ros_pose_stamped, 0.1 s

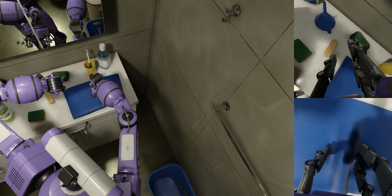R 635 251 34, 15 13 -98, 70 -71 1, 69. L 492 466 201, 26 51 -82, 94 6 33, 36. Camera 42 -230 1368, 46 12 -88, 38 -92 7
right_pose: {position: {x: 0.6353, y: 0.2506, z: 0.0342}, orientation: {x: -0.920, y: -0.379, z: -0.097, w: 0.033}}
right_gripper: {position: 0.0694}
left_pose: {position: {x: 0.4924, y: 0.4660, z: 0.2008}, orientation: {x: -0.621, y: -0.723, z: -0.292, w: 0.073}}
left_gripper: {position: 0.0356}

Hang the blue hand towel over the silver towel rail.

right_pose: {position: {x: 0.6337, y: 0.2521, z: 0.0292}, orientation: {x: -0.920, y: -0.378, z: -0.093, w: 0.042}}
right_gripper: {position: 0.0595}
left_pose: {position: {x: 0.4933, y: 0.4667, z: 0.2007}, orientation: {x: -0.621, y: -0.724, z: -0.291, w: 0.073}}
